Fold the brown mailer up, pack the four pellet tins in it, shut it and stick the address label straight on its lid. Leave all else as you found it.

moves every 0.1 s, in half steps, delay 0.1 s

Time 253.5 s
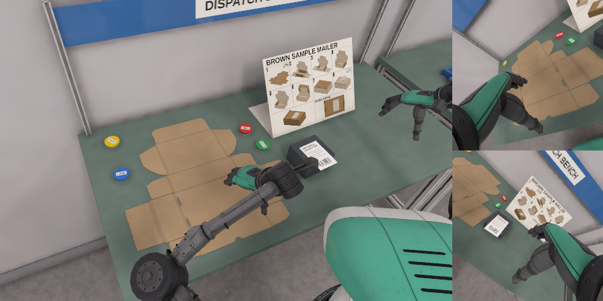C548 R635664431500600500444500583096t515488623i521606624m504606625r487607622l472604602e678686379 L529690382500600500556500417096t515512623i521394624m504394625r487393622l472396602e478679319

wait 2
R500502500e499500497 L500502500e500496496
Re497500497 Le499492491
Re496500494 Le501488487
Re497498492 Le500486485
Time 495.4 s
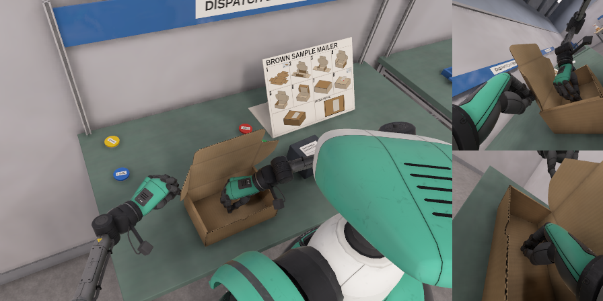C548 R520734399484599499402484493000t514547622i522550625m505549624r487551622l472553609e631668417 L478702389547567557457574448000t514452622i523451625m504451625r487449622l472447610e451664273

L518504492501486498500
L523506490500484500500
L523506490500484500500
L523504492500482500500
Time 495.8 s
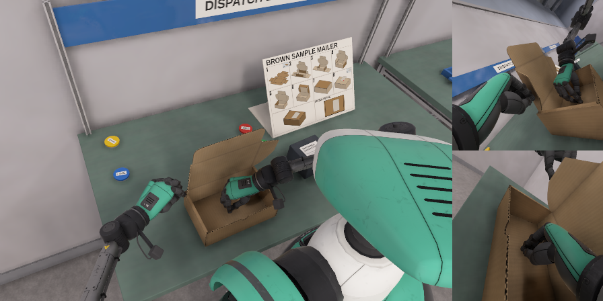C548 R520734399484599499402484493000t514547622i522550625m505549624r487551622l472553609e631668417 L482703388541567562463575444000t514452622i523451625m504451625r487449622l472447610e452663268

L523502496500478500500
L523500501500478500500
L523500503500478500500i496515493
L520498510500478500500
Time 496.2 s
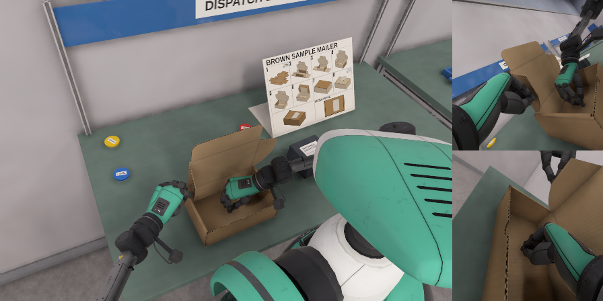C548 R520734399484599499402484493000t514547622i522550625m505549624r487551622l472553609e631668417 L487703387531567568472575439000t514452622i523451625m504451625r487449622l472447610e454663263

L517494516500478500500
L517492522500478500500
L517494522500478500500
L513494522500480500500
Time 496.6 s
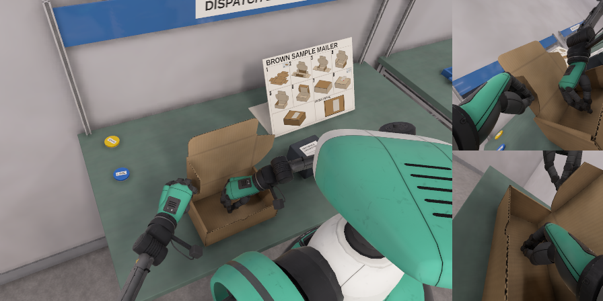C548 R520734399484599499402484493000t514547622i522550625m505549624r487551622l472553609e631668417 L490701391520567572482574436000t513452622i522450625m504450625r487449622l472447610e459672261

L506494524500482500500
L505494526500484500500
L506496524501486498500
L506496522501486498500
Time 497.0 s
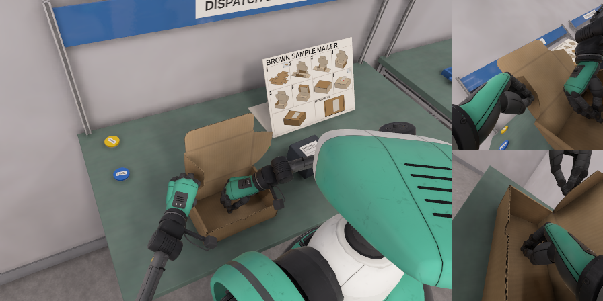C548 R520734399484599499402484493000t514547622i522550625m505549624r487551622l472553609e631668417 L492700395512567573489574434000t513452622i522450625m504450625r487449622l472447610e466685262

L506496522500486500500
L506496524500484500500e553562519
L506500524500484500500
L504502523500484500500
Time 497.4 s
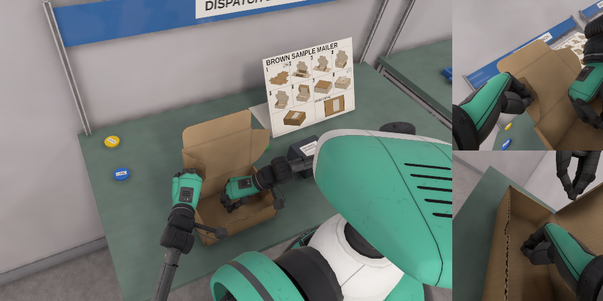C548 R520734399484599499402484493000t514547622i522550625m505549624r487551622l472553609e631668417 L493699399504567574497574433000t513452622i522450625m504450625r487449622l472447610e476696265

L504502523500486500500
L503500525500486500500
L502500522500486500500
L500500515500490500500
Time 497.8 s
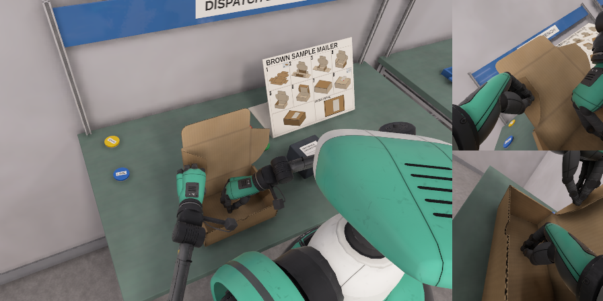C548 R520734399484599499402484493000t514547622i522550625m505549624r487551622l472553609e631668417 L493699403497567574503574433000t513452622i522450625m504450625r487449622l472447610e486705270

hold
hold
hold
Re501520492
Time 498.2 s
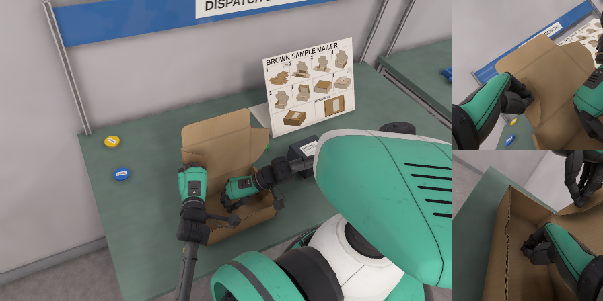C548 R520734399484599499402484493000t514547622i522550625m505549624r487551622l472553609e631668417 L493699404495567574504574433000t513452622i522450625m504450625r487449622l472447610e488706271

Re507538481
Re511554472
Re512558466
Re510560463
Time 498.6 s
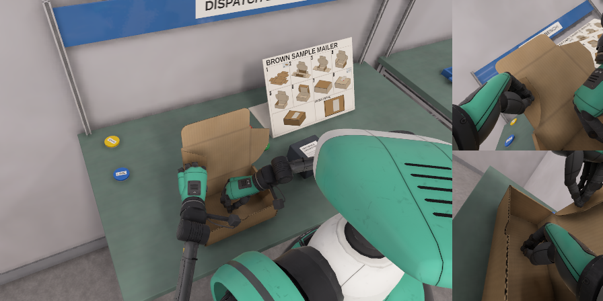C548 R520734399484599499402484493000t514547622i522550625m505549624r487551622l472553609e633676412 L493699404495567574504574433000t513452622i522450625m504450625r487449622l472447610e487706271

Re509560461
Re507562455
R504528495e504562452
Re502560447
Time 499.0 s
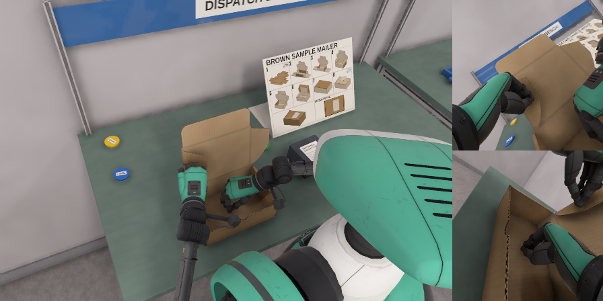C548 R520734399484599499402484493000t514547622i522550625m505549624r487551622l472553609e635686404 L493699404495567574504574433000t513452622i522450625m504450625r487449622l472447610e487706271

Re499562444
Re497562438
Re493562432
Re488558428
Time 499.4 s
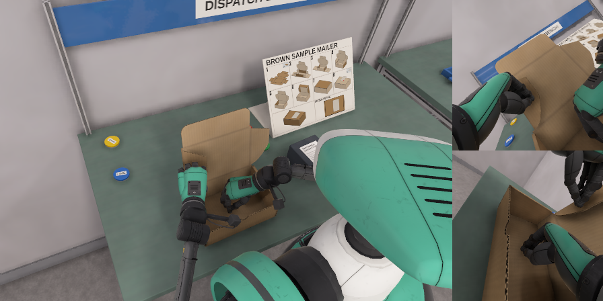C548 R520734399484599499402484493000t514547622i522550625m505549624r487551622l472553609e634698393 L493699404495567574504574433000t513452622i522450625m504450625r487449622l472447610e487706271

R506524496e483552429 L500502500
R506510496e486532454 L507504494496500500500
R508494497499498493500 L512506486492500499500
R507478499t504523488 L518506481490500498500
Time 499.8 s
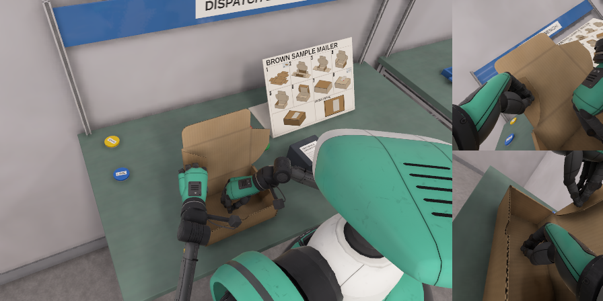C548 R520734398487599498401486493000t514547622i523550625m505550625r487551622l472553609e631704385 L495700402496569572505573431000t513452622i522450625m504450625r487449622l472447610e488706269

R507460503 L522506478489500500500
R515454506499498502500 L523508479489502500500
R526452510500498506500 L523512479486504499500
R531452515499498508500 L523512481483506500500
